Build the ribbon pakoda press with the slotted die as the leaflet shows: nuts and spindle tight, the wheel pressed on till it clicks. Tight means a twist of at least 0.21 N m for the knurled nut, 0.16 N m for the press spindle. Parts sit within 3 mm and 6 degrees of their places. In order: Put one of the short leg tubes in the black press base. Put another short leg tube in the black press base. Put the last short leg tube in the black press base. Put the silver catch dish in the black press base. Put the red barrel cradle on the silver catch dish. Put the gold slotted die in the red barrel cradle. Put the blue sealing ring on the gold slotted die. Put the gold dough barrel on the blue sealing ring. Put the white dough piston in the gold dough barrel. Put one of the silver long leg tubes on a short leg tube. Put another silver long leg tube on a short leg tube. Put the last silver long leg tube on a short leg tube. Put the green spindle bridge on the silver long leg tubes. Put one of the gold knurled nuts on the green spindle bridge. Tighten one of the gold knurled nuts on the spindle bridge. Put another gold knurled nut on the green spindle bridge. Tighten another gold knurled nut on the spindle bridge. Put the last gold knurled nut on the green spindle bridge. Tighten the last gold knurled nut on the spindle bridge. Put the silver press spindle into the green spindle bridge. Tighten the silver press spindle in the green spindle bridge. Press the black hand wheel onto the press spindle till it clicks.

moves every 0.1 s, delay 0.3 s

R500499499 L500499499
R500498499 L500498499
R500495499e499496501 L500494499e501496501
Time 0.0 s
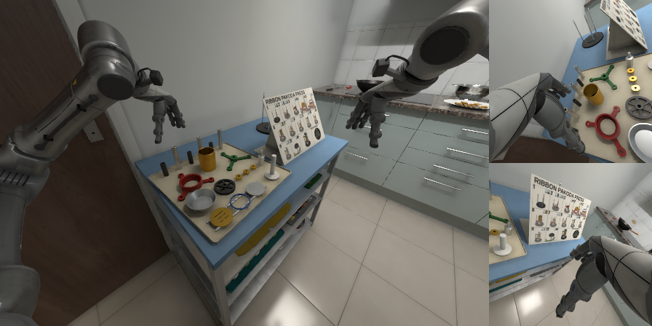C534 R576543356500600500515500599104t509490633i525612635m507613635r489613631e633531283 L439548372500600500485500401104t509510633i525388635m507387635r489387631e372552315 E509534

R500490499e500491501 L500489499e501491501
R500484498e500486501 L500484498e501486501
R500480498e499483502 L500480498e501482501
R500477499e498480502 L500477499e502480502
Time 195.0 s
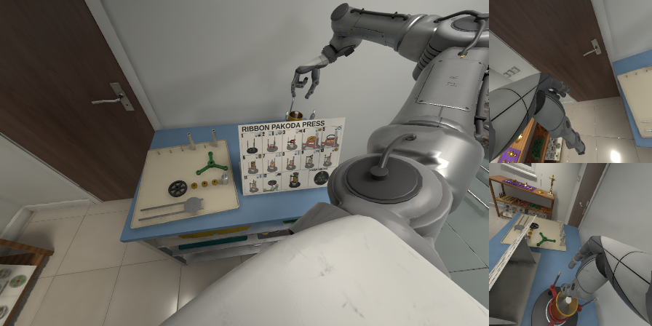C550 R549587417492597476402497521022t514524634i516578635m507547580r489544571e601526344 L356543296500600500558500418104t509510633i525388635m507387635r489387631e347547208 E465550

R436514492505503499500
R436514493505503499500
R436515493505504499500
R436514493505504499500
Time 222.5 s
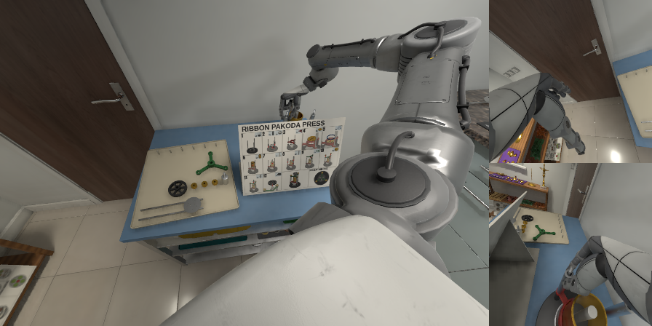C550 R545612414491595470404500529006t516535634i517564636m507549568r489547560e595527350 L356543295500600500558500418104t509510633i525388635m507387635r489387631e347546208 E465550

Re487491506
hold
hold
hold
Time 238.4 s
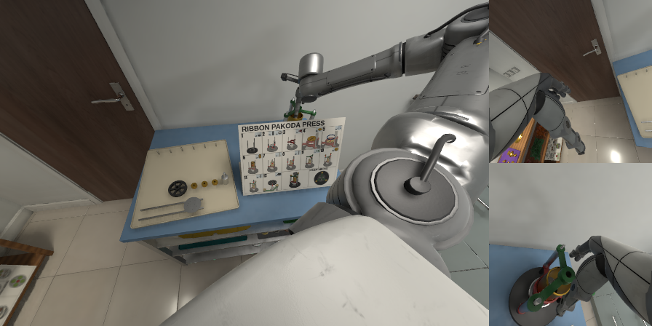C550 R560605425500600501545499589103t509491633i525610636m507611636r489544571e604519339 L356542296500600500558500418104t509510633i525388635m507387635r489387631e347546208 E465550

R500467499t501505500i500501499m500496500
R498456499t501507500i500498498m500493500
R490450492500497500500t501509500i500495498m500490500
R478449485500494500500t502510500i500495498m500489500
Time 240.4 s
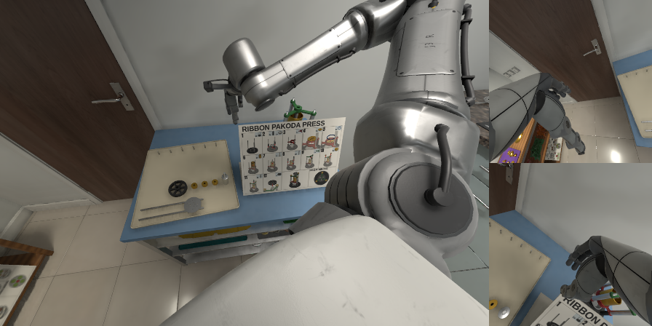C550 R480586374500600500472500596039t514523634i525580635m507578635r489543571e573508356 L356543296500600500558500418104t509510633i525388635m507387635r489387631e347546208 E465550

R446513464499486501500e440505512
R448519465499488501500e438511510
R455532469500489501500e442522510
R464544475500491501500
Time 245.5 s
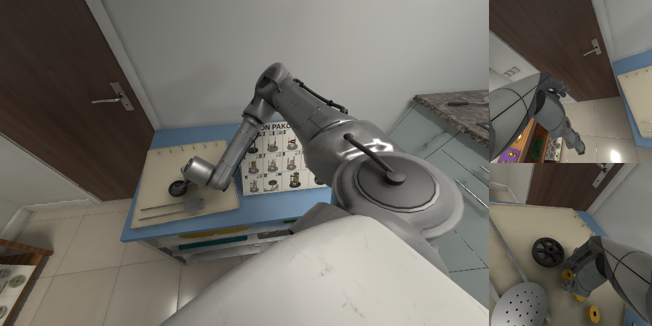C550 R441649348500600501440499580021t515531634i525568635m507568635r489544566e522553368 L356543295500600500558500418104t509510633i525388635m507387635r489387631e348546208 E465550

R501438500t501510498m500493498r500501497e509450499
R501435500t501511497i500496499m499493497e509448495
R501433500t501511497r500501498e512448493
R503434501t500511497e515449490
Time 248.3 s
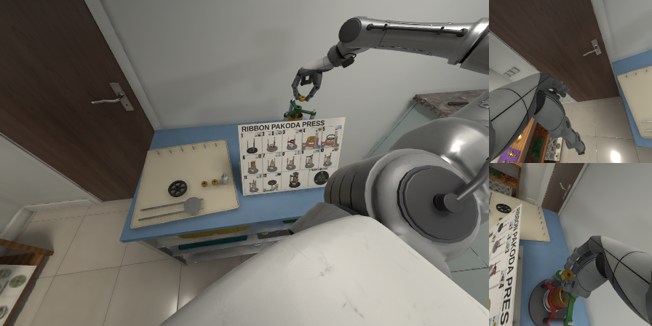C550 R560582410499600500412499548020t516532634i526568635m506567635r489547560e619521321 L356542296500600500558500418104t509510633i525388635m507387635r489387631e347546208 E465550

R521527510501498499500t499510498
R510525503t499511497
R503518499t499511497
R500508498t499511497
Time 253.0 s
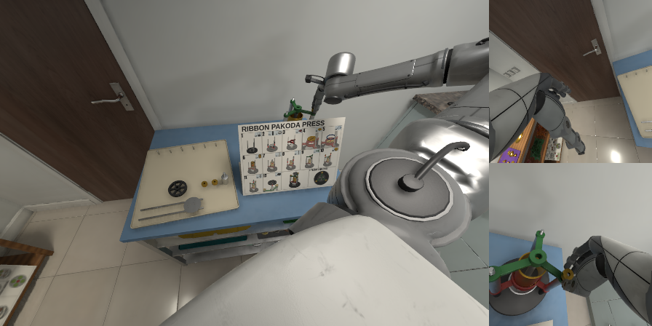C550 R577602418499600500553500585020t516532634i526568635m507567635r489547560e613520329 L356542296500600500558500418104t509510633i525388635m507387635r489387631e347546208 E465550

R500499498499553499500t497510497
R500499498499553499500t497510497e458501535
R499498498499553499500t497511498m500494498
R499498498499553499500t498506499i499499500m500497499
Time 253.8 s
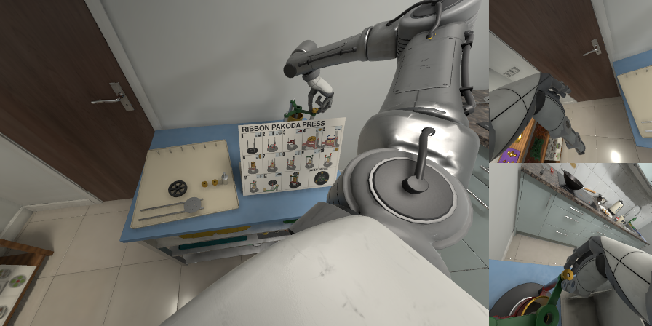C550 R577603417500600501585501447020t515531634i526568635m507566635r489547560e584521355 L356543295500600500558500418104t509510633i525388635m507387635r489387631e347546208 E465550

Rt500499500i500501500m500501500
R500499498t499496500i500504500m500505500
Rm500504500
Rm500505500r500499502
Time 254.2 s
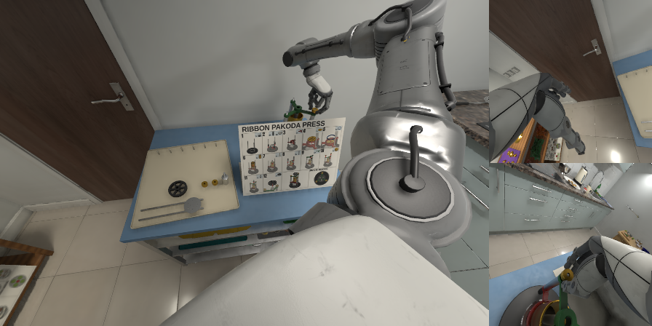C550 R577603418500600500567500426023t515529634i526569635m507568635r489547560e581522357 L356543295500600500558500418104t509510633i525388635m507387635r489387631e347547208 E465550

R500499499500496500500t500499500i500502500m500504500r500498506
R500499498500477500500i500502500r500497507
R501498498500456500500r500498507e520489485
R501498498500445500500r500499505
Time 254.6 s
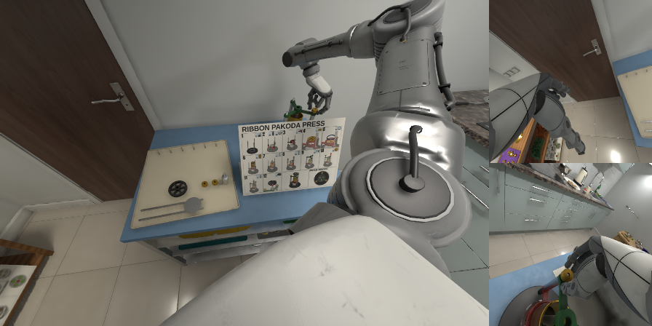C550 R577603418500600500568500427031t514526634i526573635m507573635r489546561e581522357 L356543295500600500558500418104t509510633i525388635m507387635r489387631e347547208 E465550

R500498498500442501500
R500499498501442501500r500500502
R500499499501443501500
R500499499501443501500
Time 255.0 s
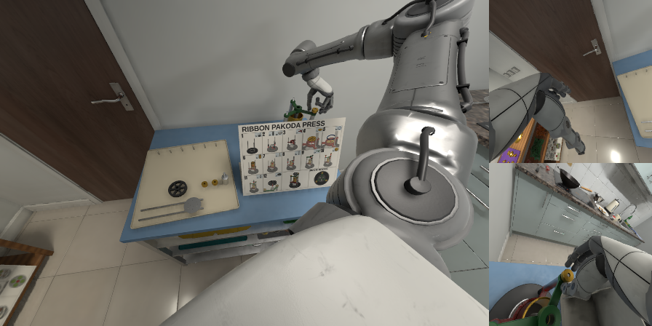C550 R577603418500600499598500482034t514526634i526575635m507575635r489544570e593519348 L356543295500600500558500418104t509510633i525388635m507387635r489387631e347546208 E465550

R500499499501443501500
R500498498501442501500
R500498498501442501500
R500498498501444502500e522503468
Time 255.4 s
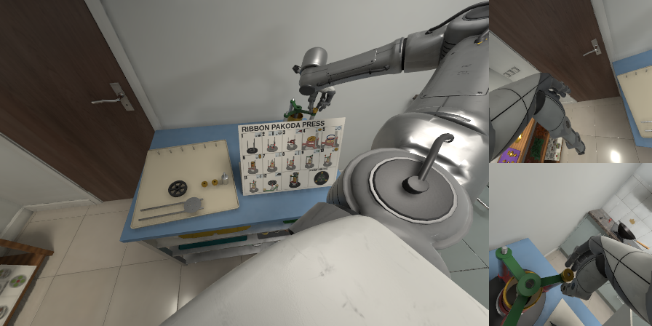C550 R577603418500600499579501562034t514525634i526575635m507575635r489544571e610520333 L356543296500600500558500418104t509510633i525388635m507387635r489387631e347547208 E465550

R501498498501446502500
R501497499501454502500
R502498500501463502500
R501498500501467501500
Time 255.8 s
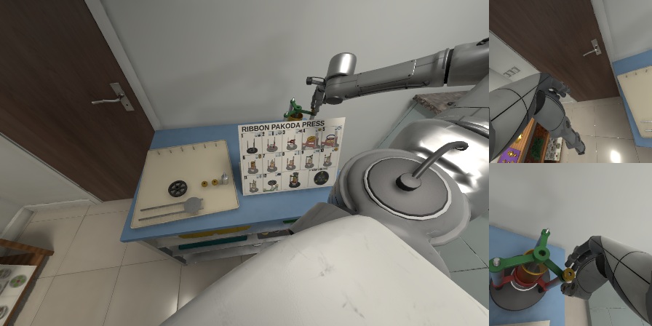C550 R576603418501600498506502600034t514525634i526575635m507575635r489544571e619520320 L356542296500600500558500418104t509510633i525388635m507387635r489387631e347547209 E465550

R501498499501468501500t500503500i500498500m500498500
R500497499500468501500t501505500i500496500m500496500
R500497499499468501500
R499498499499467500500t501504500i500496500m500496500
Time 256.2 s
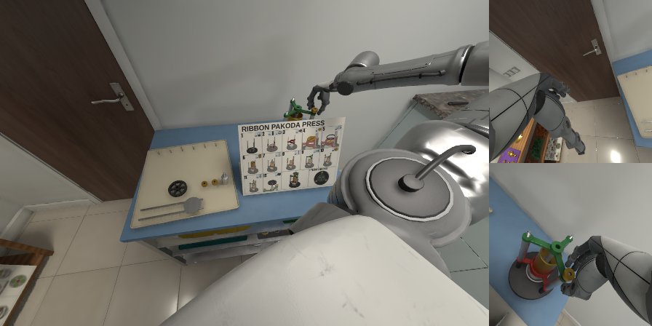C550 R577603418501600500452501588034t514526634i526575635m507575635r489544571e619520320 L356542296500600500558500418104t509510633i525388635m507387635r489387631e347546209 E465550

R499498499499462500500t501504500i499501500m500496500
R499497499499455500500m500501500
R499497499499449501500t501503500
R498497499499445501500t500502499i500498500m500498499
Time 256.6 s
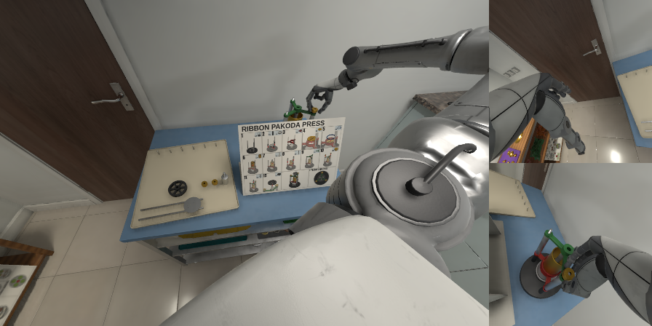C550 R577603418501600500416501555024t515531634i526571635m507571635r489544571e613519329 L356542296500600500558500418104t509510633i525388635m507387635r489387631e347546208 E465550

R498499499499468500500t500506498i500495499m500496499r500500498e474514529
R499500498499513500500t501510497i500493499m500494499r500500497
R501499496499544499500t501511497r500500497
R502498495499553500500t501510497r500500497
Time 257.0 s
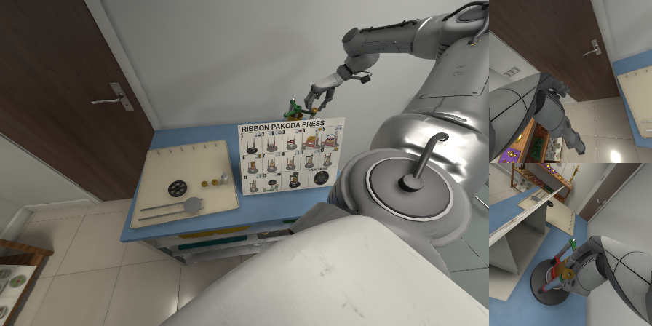C550 R577602418500600501401500485024t515531634i525572635m507571635r489544571e599522345 L356542296500600500558500418104t509510633i525388635m507387635r489387631e347546208 E465550

R500498496500551500500t500509498m500497499r500500497
R499498497501542500500t500509498i499495499r500500497
R498498497501535500500t500508498i499494498m500495498r500501497
R498499497501533500500t500509498r500501497
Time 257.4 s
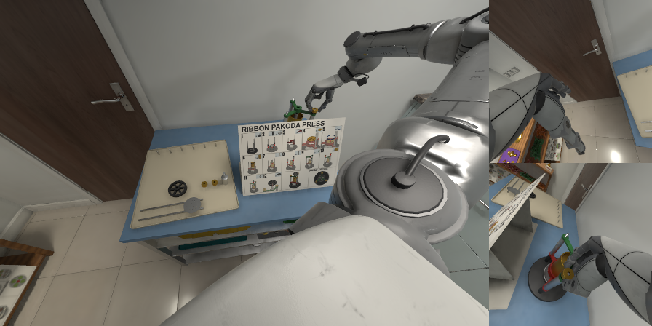C550 R577603418501600499410501543020t516534633i526571635m507569635r489544567e612519329 L356542295500600500558500418104t509510633i525388635m507387635r489387631e347547208 E465550

R498498498501532501500t500509498r500501497
R498498497501532501500t500510498r500501497
R498498497502532500500t500510498
R498498498502534500500t500509498i499494499r500501499
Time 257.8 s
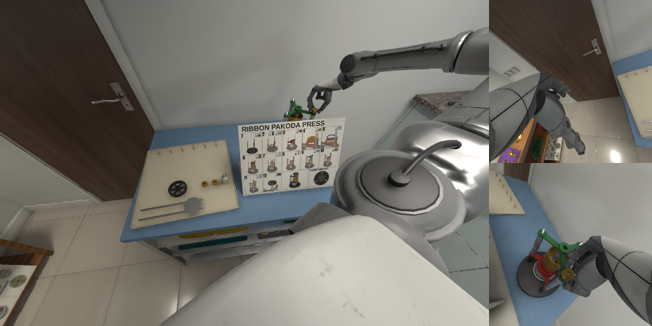C550 R577603418501600498444502583019t516534634i526570635m507568634r489545563e618518321 L356543296500600500558500418104t509510633i525388635m507387635r489387631e347547208 E465550

R497498498501541500500t500509498r500501499
R497498499501549500500t500509497
R498499499501554500500t500509497
R498499500501556499500t500509497
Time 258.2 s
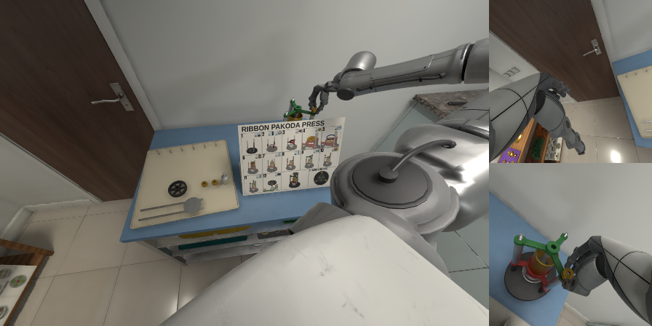C550 R577603418500600499490501599019t516534634i526571635m507568634r489546561e618517320 L356543296500600500558500418104t509510633i525388635m507387635r489387631e347547208 E465550

R498498500501558499500t500509497
R498498500500558499500t500510498e466507543
R499498500500558498500t500510498
R499498500500558498500t500510498
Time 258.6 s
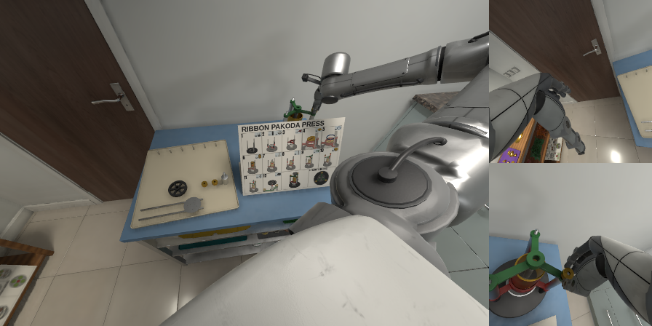C550 R577603418499600499564501577019t516533634i526570635m507568634r489546560e611521332 L356543296500600500558500418104t509510633i525388635m507387635r489387631e347547209 E465550

R500498500499558498500t501510497e457505538
R500498500499556498500t500508498i499496499m500497499
R500498500500544498500t500503500i500498500m500499500
R501498499500531498500t500499500i500501500m500501500
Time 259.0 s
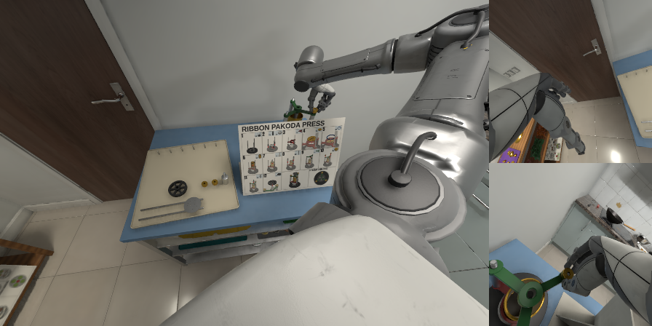C550 R577603418498600500600502503019t516533634i526570635m507568634r489546560e596523348 L356543296500600500558500418104t509510633i525388635m507387635r489387631e347547208 E465550

R501498499500523499500
R501498499500521499500t500499500i500501500
R500499499499521499500i500501500m500501500e480501511
R500499499500517500500t500498500i500503500m500503500e477491511
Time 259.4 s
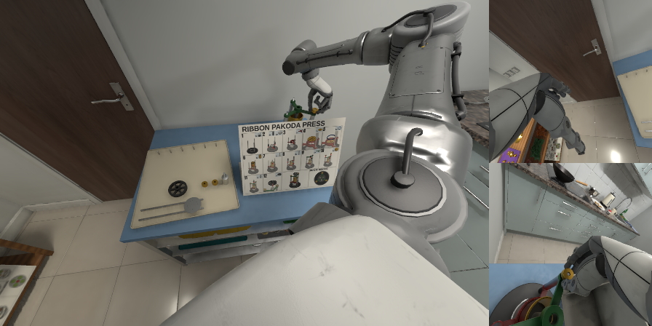C550 R577603418499600500585500447022t515531635i526570636m507568635r489546560e587525354 L356543295500600500558500418104t509510633i525388635m507387635r489387631e347546208 E465550

R500498499500509500500t499495499i500505500m500506500r500499503
Ri500504500r500498506
Rm500503501r500497507
Rt500499500m500502501r500498507
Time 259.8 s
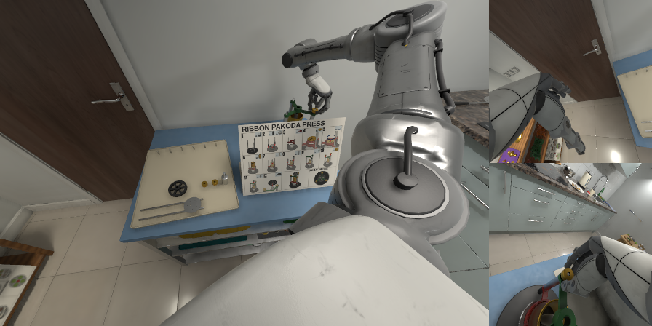C550 R577603418500600500568500427026t515530635i526572635m507571634r489546560e581522357 L356543295500600500558500418104t509510633i525388635m507387635r489387631e347546208 E465550

Rr500499505
hold
R500499499r500500502
hold
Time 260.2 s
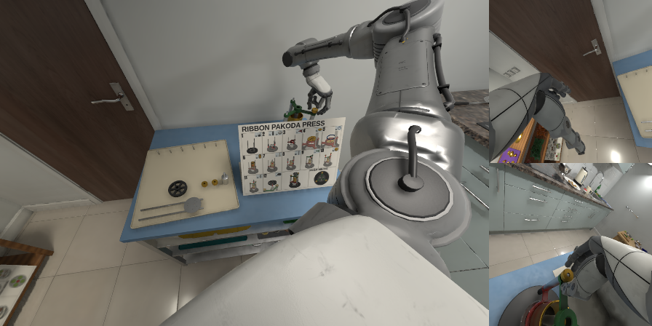C550 R577603418500600499567500426034t514525634i526576635m507575635r489543568e581523357 L356542295500600500558500418104t509510633i525388635m507387635r489387631e347546208 E465550

R500499499
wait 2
R500498498501477500500
R501498498501454500500
R501498497500444500500e529489479
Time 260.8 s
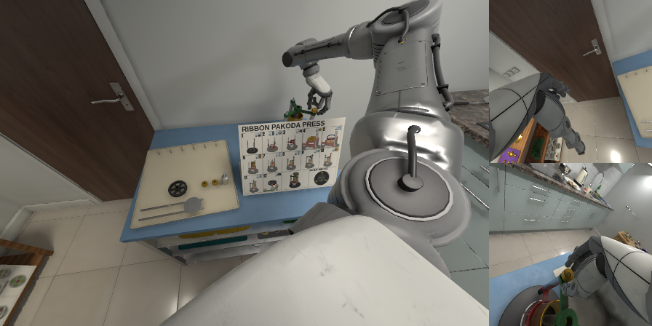C550 R577603418500600499567500426034t514525634i526576635m507576635r489543571e581523357 L356542295500600500558500418104t509510633i525388635m507387635r489387631e347546208 E465550

R500499497500443499500
R499499498501443500500
R500499499501443501500
R500499499501442501500
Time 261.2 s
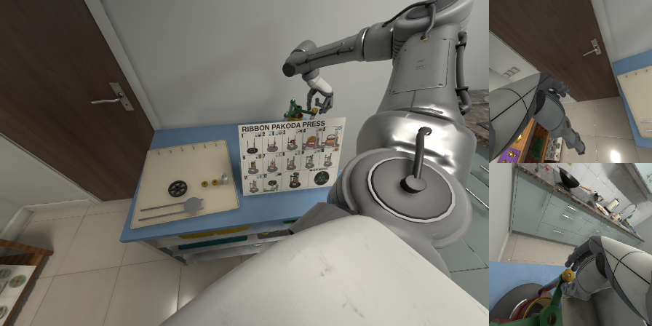C550 R577603418500600499598500481034t514525634i526576635m507576635r489543571e593519349 L356542295500600500558500418104t509510633i525388635m507387635r489387631e347546208 E465550

R500499498501443500500
R500499497501443500500
R501499497500442501500
R501499497500442501500
